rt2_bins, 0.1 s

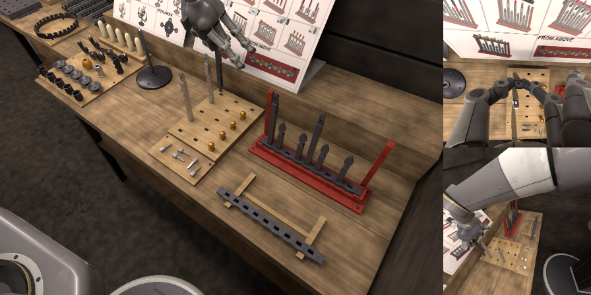R 801 82 214, 30 -11 -95, -20 -98 5, 7, tips 0 -16 175, 30 107 171, 0 15 177, -30 112 167. Base. Camera 170 -303 668, 52 33 -79, 47 -88 -6

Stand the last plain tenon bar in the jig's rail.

0 126 122 138 128 128 128 255 128 128 128 128 128 128 128 128 128 128 126 129 128 128 128
